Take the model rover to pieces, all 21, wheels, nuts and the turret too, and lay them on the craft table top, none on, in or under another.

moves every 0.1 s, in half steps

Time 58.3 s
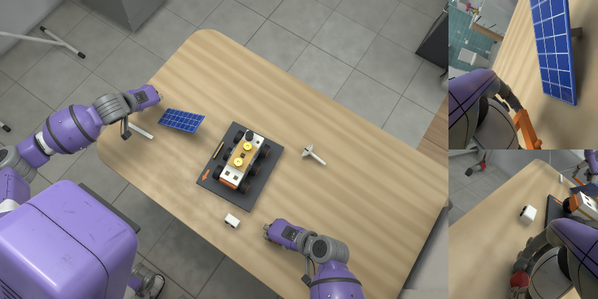C570 R541760275500600499418500558019t515529624i524562625m506562625r490542557e556691194 L440753383479591537414501449039t515491624i515418625m506455563r490457556e367713313

Rt500493500m500509500r500498506 L500534500
Rr500499506 L500522500
Rt500499500i500501500r500499504 L500514500t500477497i502523496
Rr500500503 L500506500t500492500i501508500
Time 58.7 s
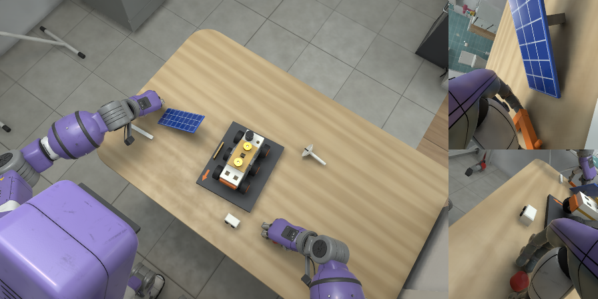C570 R541760275500600499418500558036t515521624i524573625m506572625r490540564e556691194 L440760383477588541413500450039t515491624i515418625m506455563r490457556e367715312

L500502500503500500500t500501500i500499500
Lt500501500i500499500
Lt501501500i500498500
Lt500502500i500498500
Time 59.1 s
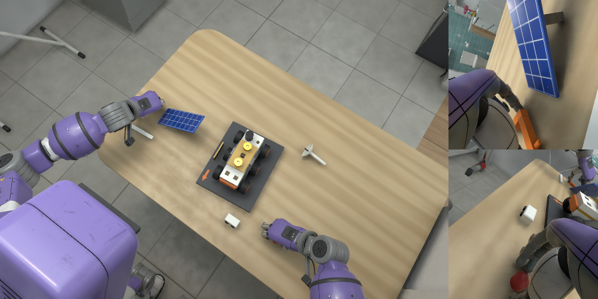C570 R541760275500600499418500558036t515521624i524572625m506572625r490540566e556691194 L440761383476588542413500450042t515493624i515416625m506455563r490457556e367715312

Lt500505500i500495500m500500502r500501502
Lt500508500i500492500m500501506r500501505
R500490500 L502490496t500505500i500494500r500502506
R501470502500502500500 L505470489497498500500t500502500m500500506r500501506
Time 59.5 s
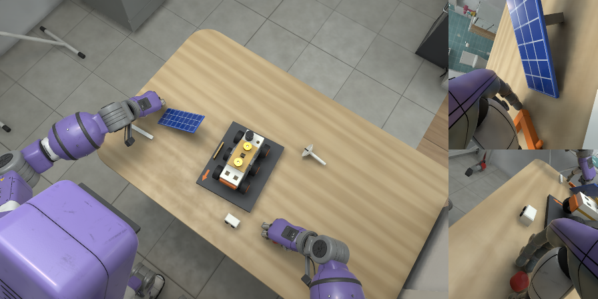C570 R541760275500600499418500558036t515521624i524572625m506572625r490540566e556690194 L440760382476588542413500450052t515500624i515408625m506456568r490459560e367715312

R499446506500504500500t500497500i500503500m500503500 L510444486495494496500t500499500m500500506r500501505
R497422510500508500500 L514418485493488493500
R496406512500510500500 L521404485490484490500r500500502
R496398515500512500500e507462495 L529398482489482488500m500500501
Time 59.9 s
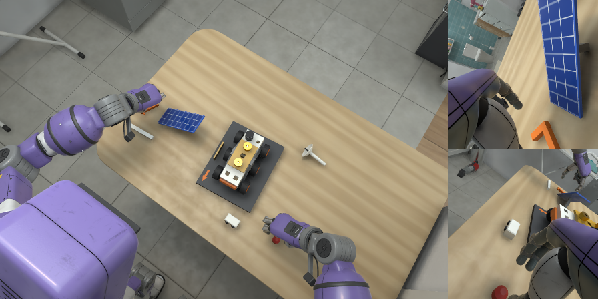C570 R540744277500600499422500562042t515518624i524575625m506575625r490540566e557685192 L443744379478591536417502444052t515499624i515408625m506456574r490460565e368712315

R493406525500512500500e507464510 L540412474488484489500
R490412541500512500500 L559430463488484489500
R484424560501512502500 L577452453488484489500
R481442577501512502500 L586470449489484491500
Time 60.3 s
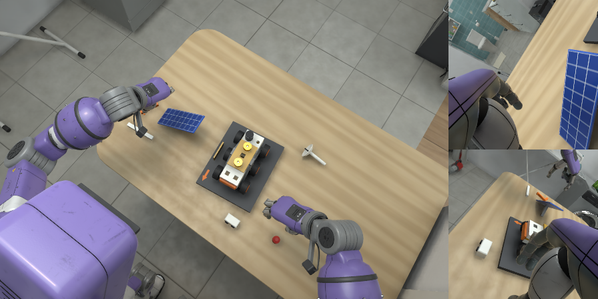C570 R538725285500600500428500569042t515518624i524575625m506575625r490540566e559679198 L456729371482595525425503434052t515499624i515408625m506456574r490460566e381712320

R478460587500512500500 L588484448490484490500
R473472597500512500500 L590494444489482488500
R475484601502512499500 L589502442489482488500
R475492601502512499500e483490590 L591506441489484488500
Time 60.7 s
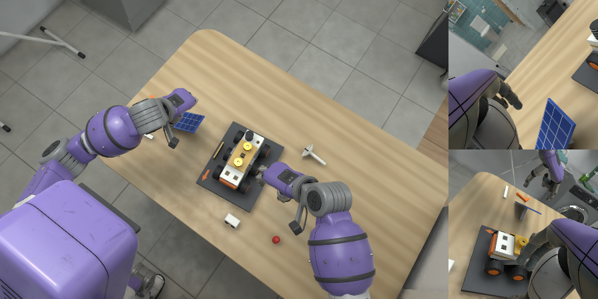C570 R533718305499600499434500575042t515518624i524575625m506575625r490540566e557678217 L475727359488598515435503424052t515499624i515408625m506456574r490460566e400717321

R474498599502514499500e476490588 L591512441489484488500e581512487
R474500602502514499500e470492590 L588518445489484488500
R474504602502512499500 L579536452488484489500
R474504602502512499500 L558564464488484489500
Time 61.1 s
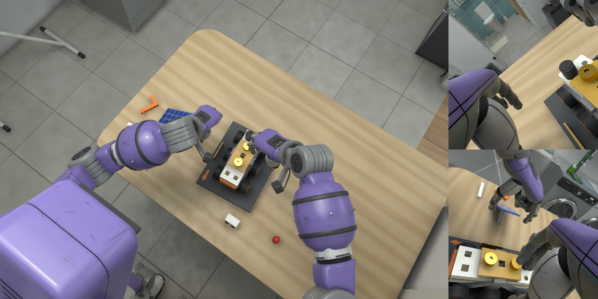C570 R528718326499600499441500581042t515518624i524575625m506575625r490540566e551676236 L493731347495600505445501417052t515499624i515408625m506456574r490460566e417720317

R474510599503512498500 L537576476490486490500
R475518593503512498500 L516568488495490493500
R480530575502510499500 L505548494498496497500
R488542542502508499500 L500524497
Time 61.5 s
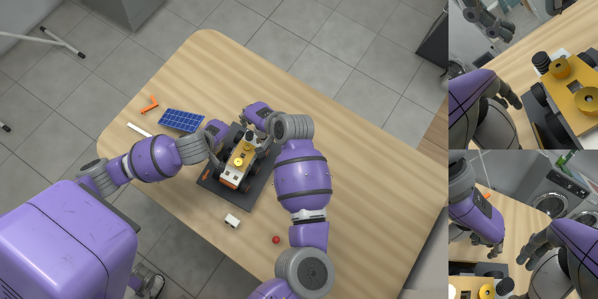C570 R522721346499600499448500586042t515518624i524575625m506575625r490540566e540677253 L499745343499600500451499413052t515499624i515408625m506456574r490460566e418726311

R497542517 L500506500500500497500
R502526503
hold
hold
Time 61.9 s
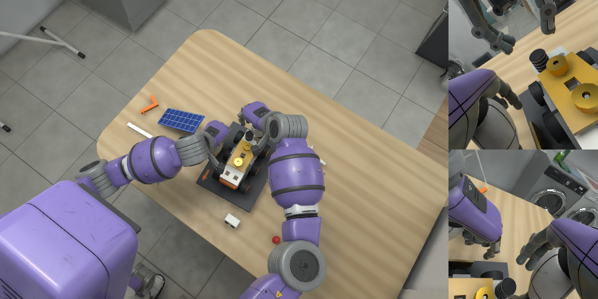C570 R522726348500600500450500587042t515518624i524575625m506575625r490540566e538680255 L499746343500600500451500413052t515499624i515408625m506456574r490460566e417727310

R500522500503500498500 L500520500499500498500
R497542500504500495500e503514493 L497540500497500495500
R497544500e500514497 L497542500497500495500
R498530501502498496500 L498530501498500497500
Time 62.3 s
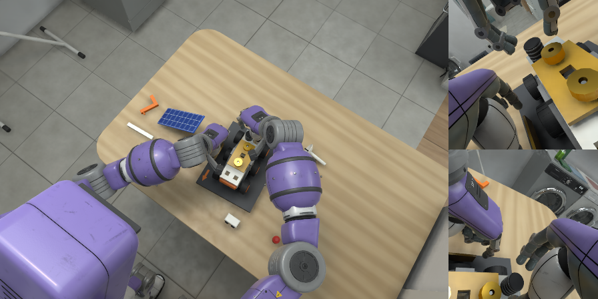C570 R522732348502600502450500587042t515518624i524575625m506575625r490540566e538682254 L499751343502600499451500413052t515499624i515408625m506456574r490460566e415729308

R500524500 L500522500499500498500
R500514500t500503501i500497500m500497500 L500514500t500497500i500503500
Rt500505501i500495500m500495500 Lt500492500i500509500
R500502500500500503500i500495500m500495500 L500502500501500502500t500488500i500512500
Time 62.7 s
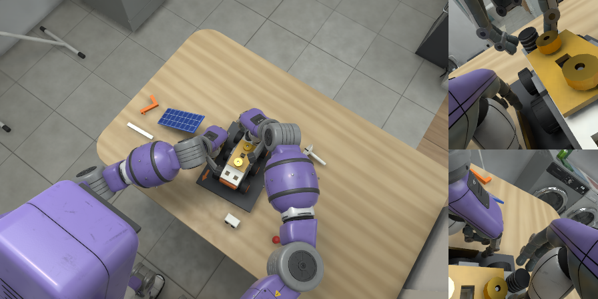C570 R522736348503600503449500586037t515520625i524573625m506573625r490540566e538684254 L499755343503600498451500413047t515496624i515412625m506456574r490460566e414730307

R500500500498500504500t500505500i500495500m500495500 L501500502502500503500t500488500i500512500
Rt500506500i500495500m500495500 Lt500489500i500511500
R501498502498500501500t500506500i500495500m500495500 L500500500501500502500t500498500i500503500
R501498502500500503500t500506500i500495500m500495500 L500500500502500503500t501492499i501507499m500500498r500500498
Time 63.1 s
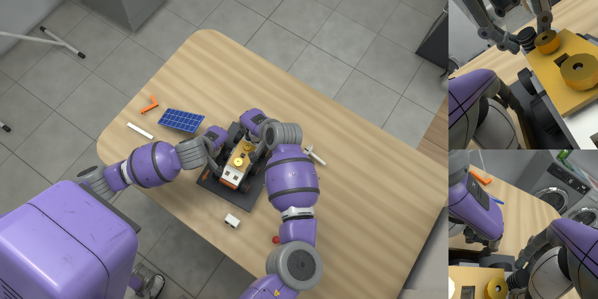C570 R522736348501600501449500586024t515527625i524566625m506566625r490540566e537684255 L499755343502600499451500413037t515490625i514419626m506456574r490460566e415730308

R501498502498500504500t500505500i500495500m500495500 Lt501486499i502513499m500500497r500500497
R502500499t500503500i500495500m500495500 L500500500501500502500m500500497
R500494500t500500499i500499500m500495500 L500496500t500483498i501515498m500500497r500500497
R500488500t501507498i499497499m500498499 L500490500m500500497r500500497
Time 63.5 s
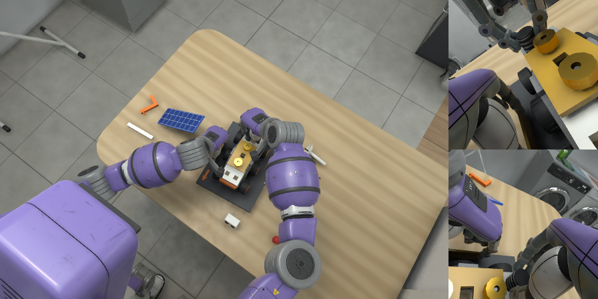C570 R522736348500600500449500586019t515528625i524563626m506562626r490540566e537684255 L498755343500600500451500413036t515490624i515420626m506456570r490460563e415730308

R500478500t501514496i499495498m500497498r500500497 L500484500m500500497
R500472500t501516496i499494498m500497498 L500482500t501484499m500500497r500500497
R500480500t501512497i499495498r500500497 L500486500
Ri499494498r500500497 Lm500500497r500499497
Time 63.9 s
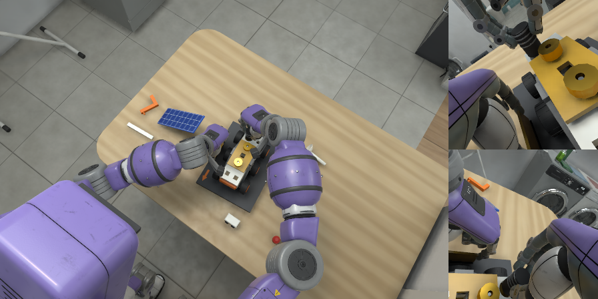C570 R522731348500600500449499586017t515531624i524563626m507562625r490540563e537682255 L498752343500600500451500413036t515489624i515420625m506456567r490460559e416729309

hold
Rr500500497 Lm500500497
R502496499500502500500 L500498500m500499498r500499499
R509482496500506500500m499495498r500501497 L492486496498504501500
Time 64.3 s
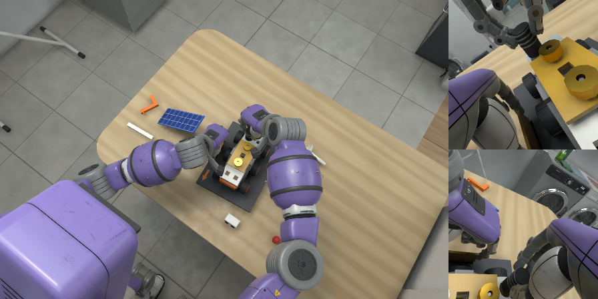C570 R522731348500600500450500586017t515531624i524563625m507562625r490540559e537682255 L498752343500600500451500413036t515489625i515420625m506456563r490458557e416729309

R520468491500510500500 L484474492496510501500
R547470479500520500500 L478476489492520499500r499499499e470490516
R572482466500530500500r500501498 L476484487488530496500
R588492458500534500500e543486443 L474490487485534496500
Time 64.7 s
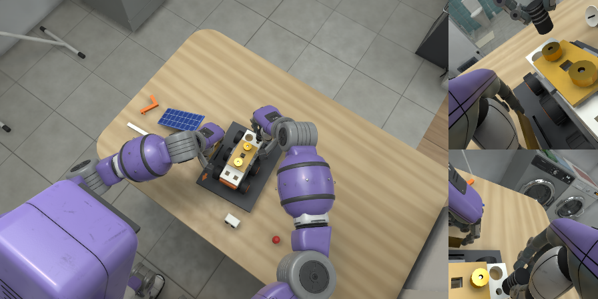C570 R531725344500600500463500593017t515531624i524563625m506562625r490542557e543679248 L494747341501600495439496421037t515489625i515420625m506455563r489457556e410727311

R594496456500534500500t501512497i499493498r500501499e538486443 L472494485483536497500
R594498456500534500500t501513496e534490447 L471496486485536496500
R591500455498534501500m500494497e529494450 L471500486485534496500
R593498454498534501500e524494451 L471500486485536496500
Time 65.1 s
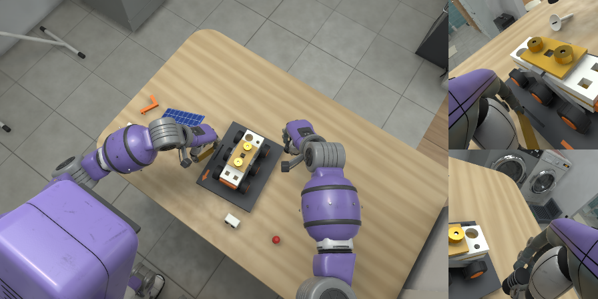C570 R551725334500600500488500599016t515531624i524563625m506562625r490543556e551677237 L488746337500599483421490440037t515489625i515420625m506455563r489457556e402726313

R591498455500534500500e520494456 L472500485485536496500
R592504457500534500500e516496460 L472502485483534497500
R590508458499534498500 L472504485484534499500
R594514456499536498500t501510497m500496498 L472504488486534498500
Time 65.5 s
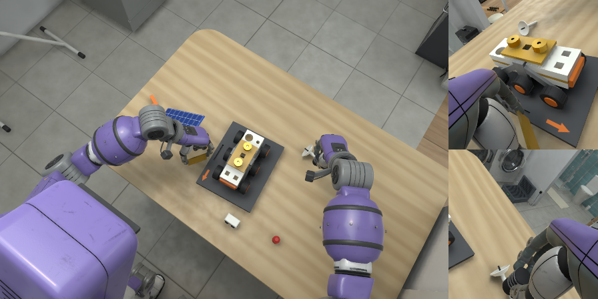C570 R571725325500600500513500599016t515531624i524563625m506562625r490543556e554676228 L482746333497596473408487464037t515489625i515420625m506455563r489457556e396724314

R589524457500536500500 L472506485485534496500
R583538461500534500500m500496499 L472506485483536497500
R572556466499534498500i499494499 L472506485484536499500
R548576478499534498500e497522500 L474506487486534498500
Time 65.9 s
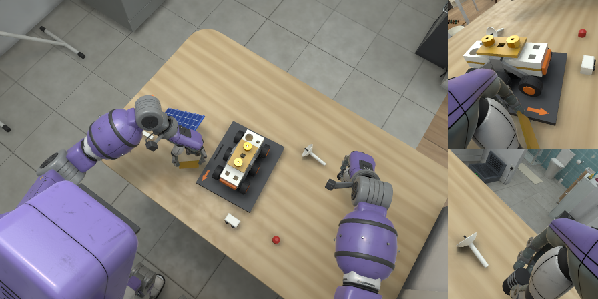C570 R587732317499600500535500593017t515531624i524563625m506562625r490543556e555679224 L477747330492593465402487488037t515489625i515420625m506455563r489457556e394723315

R530590486499534498500t501512497i499493498m500495498e495528506 L472506485485534496500
R515582494502528499500t501513496i498492497m500494497e493528510 L472506485483534497500
R508564497502520499500t501514496 L475508486484534499500
R502542499 L475508486486536498500
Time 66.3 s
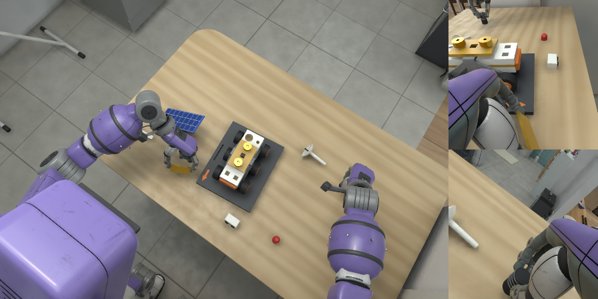C570 R593750314500600500557500582016t515531624i524563625m506562624r490543556e554685226 L470749326483589457402490518037t515489625i515420625m506455563r489457556e395722316

R500530500 L475512486486536498500
R500518500 L475514486485536496500
R498510501t501511497i499494498m500496498 L477516485486534498500e509488513
R500504500500502500500t500504499i500498499m500499499 L480518485486534498500e505478521
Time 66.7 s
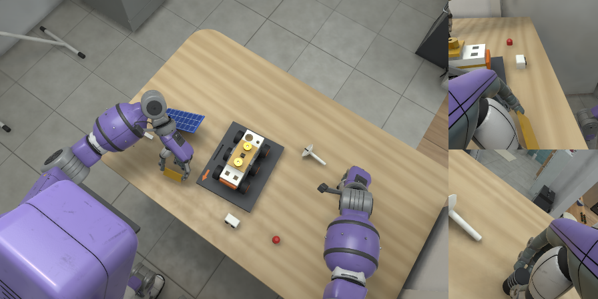C570 R593755314500600500557500582016t515531624i523563625m506562624r490543556e553687227 L464752323473585454410496544037t515489625i515420625m506455563r489457556e397721317

R500500500501502502500t500499500i500501500m500501500 L479520488486532498500e507476520
Rt500499500i500501500m500501500 L484522492492520499500e504484512
Rt500498500i500502500m500502500 L489522495e495494503
Rt500498500i500502500m500502500 L495520496e496500501
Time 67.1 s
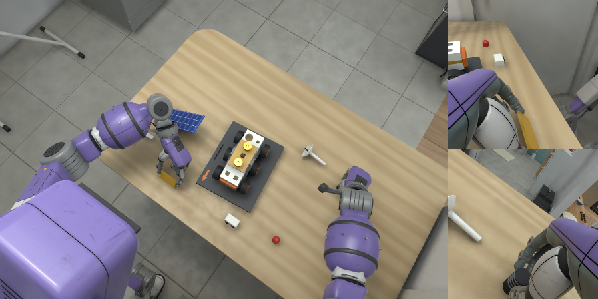C570 R593755314499600501558500581020t514529624i524565625m506564624r490543556e553687227 L460756321467582453418500558037t515489625i515420625m506455563r489457556e397717320

Rt500494500i500506500m500506500r500499502 L499514498
Rt500490500i500510500m500510501r500499505 L503510505
Ri500508500m500509501r500498506 L506510508
Rr500499506 L507512507
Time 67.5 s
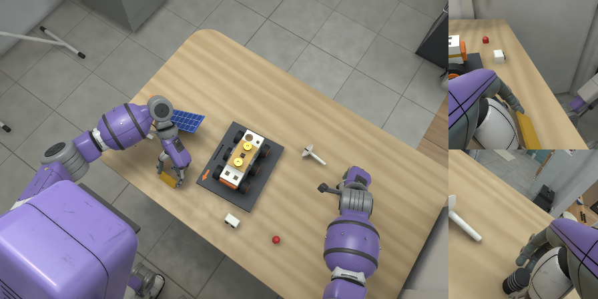C570 R593755314499600501558500581038t514520624i524574625m506573625r490541561e553687227 L461759322467582453418500557037t515489625i515420625m506455563r489457556e398718320

Rt501498500r500499505 L507514507t500488499i501511499
Rm500501500 Lt500496500i500504500
Rr500500502 L501502502502500499500t500502500i500498500
Lt500502500i500498500
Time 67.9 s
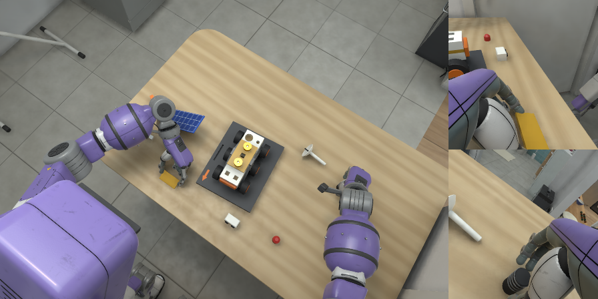C570 R593755314499600501558500581042t515518624i524575625m506575625r490540565e553687227 L462760322467582454418500557038t515490625i514419625m506455563r489457556e400718320

Lt500502500i500498500
Lt500502500i500498500
Lt500505500i500494500m500500502r500501502
Lt500508500i500490500m500501506r500501505
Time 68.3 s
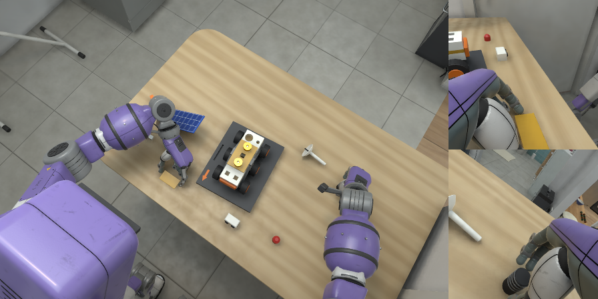C570 R593755314499600501558500581042t515518624i524575625m506575625r490540566e553687227 L462761322467582454418500557041t515493625i514417625m506455563r489457556e400718320

R498496501 L502490503500498500500t500506500m500500506r501503506
R497490502 L508472511502492499500t500503500m500500506r501502507
R491482504501498502500 L510458517503482500500t500493500i500508500m500500506r501501506
R483478507 L509450516504470502500t500489500i501512500m500501505r500500504
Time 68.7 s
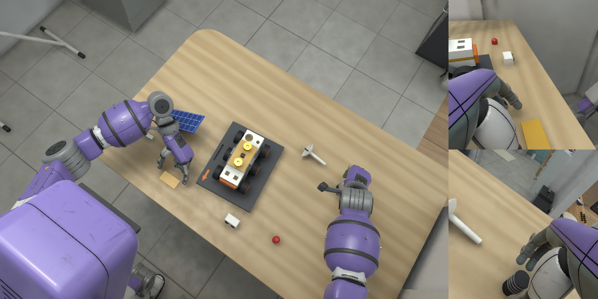C570 R592753315499600501558500582042t515518624i524575625m506575625r490540566e554686226 L463755325470583453415499552050t515498625i514409625m506456571r490460564e398716321

R474476511503498505500 L509446513506464501500t500490500
R464478515503498508500 L510444510506464501500t500498500i500502500
R458480517504498509500 L514446512506462501500t500493500i500507500m500500498r500500498
R456482521506498508500 L519450516506462501500t500498500i500501500m500499500r500500501
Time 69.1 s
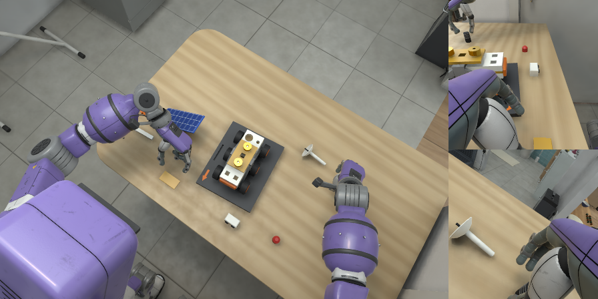C570 R585748318494600504557500582042t515518624i524575625m506575625r490540566e554685225 L466744327483585450404496527035t515489625i515419626m506457574r490460566e391714322

R455484520506498508500 L527458520504462499500t500502500m500500501r500500501
R452486522506496508500e501492502 L535466525504462499500t500501500i500498500m500500501r500500501
R452488522504496509500 L540476528506462501500
R452488522504498509500 L542484532506462501500
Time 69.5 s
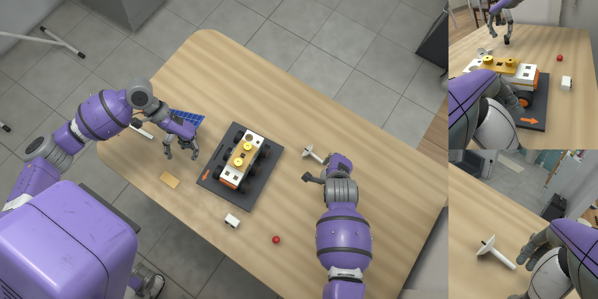C570 R575745323488599507555500584042t515518624i524575625m506575625r490540566e554684226 L473736332496587450400495499034t515488625i515420625m506456574r490460566e389712323

R452490522507498510500 L545488532506462501500
R452492522507498510500 L545492529506464501500
R452490522506496508500 L545496529506464501500
R452490522504496509500 L546500531506462501500
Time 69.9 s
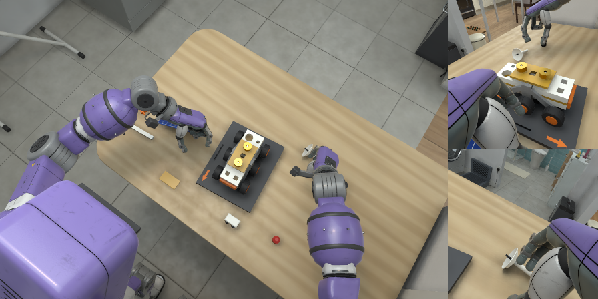C570 R565743327482598511554500584042t515518624i524575625m506575625r490540566e554684227 L482734338507588454403495475034t515487625i515420625m506456574r490460566e393712323

R452492522504498509500 L545500532507462500500
R453492521506498508500e496498512 L544500530507462500500
R453494521506498508500 L545500529506462501500
R452494522507498510500 L546502531506462501500
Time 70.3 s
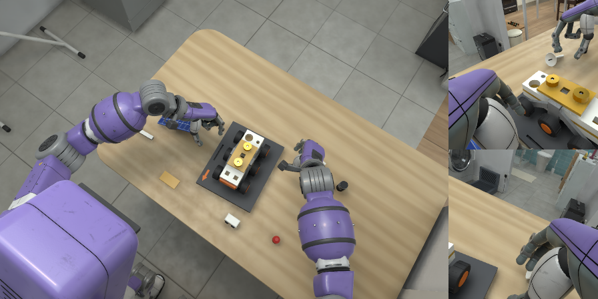C570 R554741332475596515552500586042t515518624i524575625m506575625r490540566e553685229 L494734346520590462416496445034t515487625i515420625m506456574r490460566e398712324

R453498521506496508500 L544504530507464503500
R453500523506496508500 L546504531508462501500
R458504520506498508500 L545508529507462500500
R464506515505498507500 L543518523506462501500e538506495
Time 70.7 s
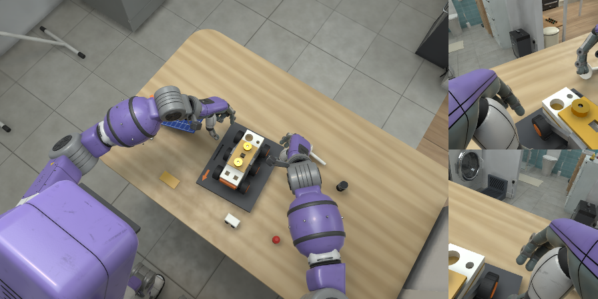C570 R544741337469593518550500587042t515518624i524575625m506575625r490540566e551687232 L504735353528592473434498425034t515487625i515420625m506456574r490460566e406713323

R472508512 L536528513506466501500
R481512511501500502500 L527538503506474501500
R487510506 L516534498503486500500
L506516498503494500500
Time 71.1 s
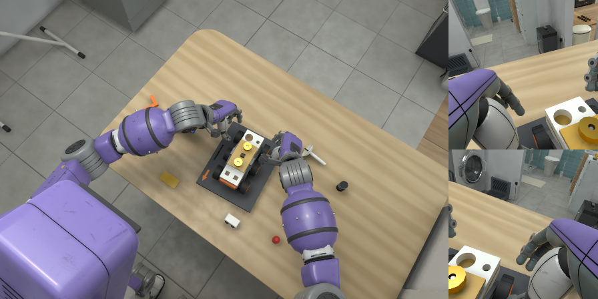C570 R539743339467593519550500587042t515518624i524575625m506575625r490540566e550689234 L510742355532593481450500413034t515487625i515420625m506456574r490460566e412716321

L502504499
hold
hold
Rt500499500i500502500m500499500
Rt499493501i498509502m499490495
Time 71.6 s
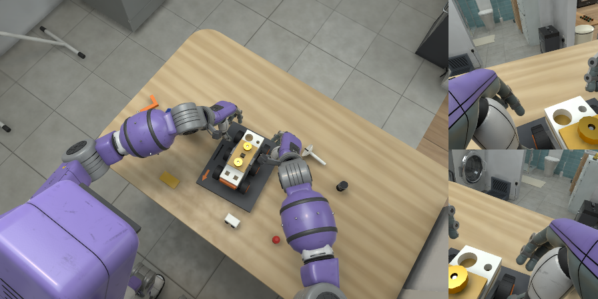C570 R539743339467593519550500587042t515518624i524575625m506575625r490540566e550689234 L510742355532593482451500413034t515487625i515420625m506456574r490460566e412716321

Rt499482501i495520501m499477480
Rt500475500i495525499m500471461
Rt501477498i494520497m501480457
Ri496511497m501493472
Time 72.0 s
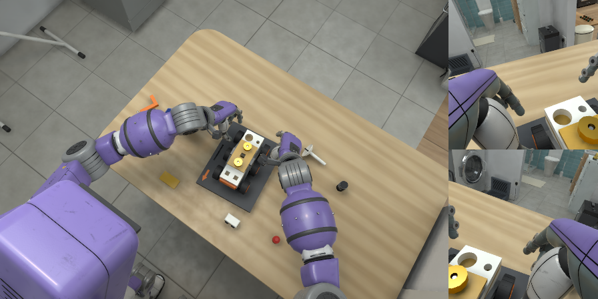C570 R539743339467593519550500587065t515493625i518602625m506544587r490540566e550689234 L510742355532593482451500413034t515487625i515420625m506456574r490460566e412716321

hold
Rm500500496
hold
R498504501t500509501i500495501e499494506 L502506499
